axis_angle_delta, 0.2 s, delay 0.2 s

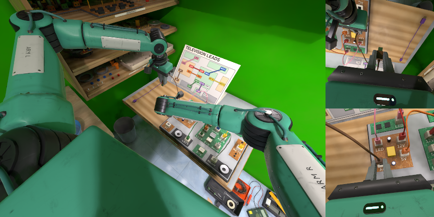R 583 226 99, 64 -12 -76, -19 -98 0, 17. L 589 335 273, 17 -3 -99, 19 98 0, 17. Base. Head 32 50. Camera 122 45 703, 54 34 -77, 53 -85 0

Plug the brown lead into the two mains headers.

right position: -0.1 0.0 -0.5; gripper: 0.0
left position: 0.1 0.2 -0.5; rotation: 0.17 0.40 0.90 0.1; gripper: 0.1
base: 0.0 0.0 0.0
head: 0.0 -0.1
